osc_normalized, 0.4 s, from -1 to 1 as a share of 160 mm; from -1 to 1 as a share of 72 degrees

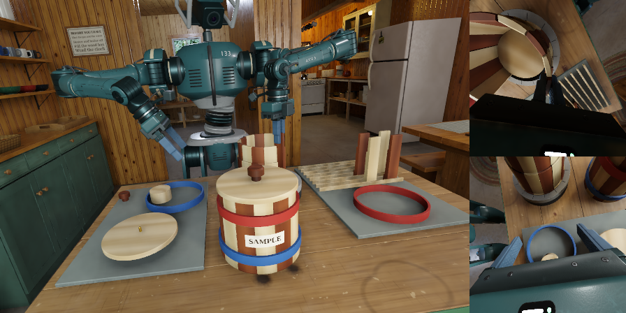R 441 -118 171, 0 55 -84, 100 1 0, 110. L 397 187 159, 1 0 -100, -63 78 0, 8. Base. Camera 1155 -17 372, -95 7 -32, 10 99 -8

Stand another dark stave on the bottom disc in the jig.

[0.000, 0.000, 0.000, 0.000, 0.000, 0.000, -1.00, 0.002, -0.005, -0.029, 0.000, 0.000, 0.000, 1.00, 0.000, 0.000, 0.000]
